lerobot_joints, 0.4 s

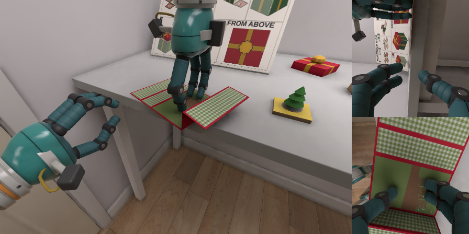R joints 118 32 -102 95 98 -64 107, 448 21 17, 1 0 -100, 93 -38 1, 41, tips 0 -29 145, 12 29 146, -12 30 147. L joints -3 42 -30 124 -94 -23 115, 399 170 0, 93 -38 0, 0 0 -100, 24, tips 0 21 145, 12 -20 146, -12 -20 146. Torso joints 425. Base. Head 8 38. Camera 187 12 170, 78 11 -62, 14 -99 0
{"right_j1.pos": 118.3, "right_j2.pos": 32.1, "right_j3.pos": -101.8, "right_j4.pos": 95.4, "right_j5.pos": 98.2, "right_j6.pos": -63.7, "right_j7.pos": 107.0, "right_grip.pos": 33, "right_thumb_x.pos": 0.0, "right_thumb_y.pos": -28.9, "right_thumb_z.pos": 145.3, "right_index_x.pos": 11.5, "right_index_y.pos": 28.8, "right_index_z.pos": 146.5, "right_middle_x.pos": -11.5, "right_middle_y.pos": 29.8, "right_middle_z.pos": 146.6, "left_j1.pos": -2.7, "left_j2.pos": 42.3, "left_j3.pos": -30.4, "left_j4.pos": 123.9, "left_j5.pos": -93.6, "left_j6.pos": -23.1, "left_j7.pos": 115.2, "left_grip.pos": 19, "left_thumb_x.pos": 0.0, "left_thumb_y.pos": 21.0, "left_thumb_z.pos": 144.8, "left_index_x.pos": 11.5, "left_index_y.pos": -19.7, "left_index_z.pos": 146.2, "left_middle_x.pos": -11.5, "left_middle_y.pos": -20.0, "left_middle_z.pos": 146.4, "t1.pos": 424.5, "forward.pos": 0.0, "left.pos": 0.0, "turn_left.pos": 0.0, "pan.pos": 7.9, "tilt.pos": 38.0}

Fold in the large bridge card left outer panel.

{"right_j1.pos": 118.3, "right_j2.pos": 31.6, "right_j3.pos": -101.8, "right_j4.pos": 97.8, "right_j5.pos": 97.3, "right_j6.pos": -63.2, "right_j7.pos": 109.8, "right_grip.pos": 33, "right_thumb_x.pos": 0.0, "right_thumb_y.pos": -31.4, "right_thumb_z.pos": 145.9, "right_index_x.pos": 11.5, "right_index_y.pos": 28.1, "right_index_z.pos": 147.0, "right_middle_x.pos": -11.5, "right_middle_y.pos": 27.2, "right_middle_z.pos": 146.6, "left_j1.pos": -2.7, "left_j2.pos": 42.3, "left_j3.pos": -30.3, "left_j4.pos": 123.9, "left_j5.pos": -93.5, "left_j6.pos": -23.1, "left_j7.pos": 115.2, "left_grip.pos": 19, "left_thumb_x.pos": 0.0, "left_thumb_y.pos": 21.1, "left_thumb_z.pos": 144.8, "left_index_x.pos": 11.5, "left_index_y.pos": -19.9, "left_index_z.pos": 146.1, "left_middle_x.pos": -11.5, "left_middle_y.pos": -19.9, "left_middle_z.pos": 146.3, "t1.pos": 424.2, "forward.pos": -0.2, "left.pos": -0.1, "turn_left.pos": 0.0, "pan.pos": 7.8, "tilt.pos": 37.9}
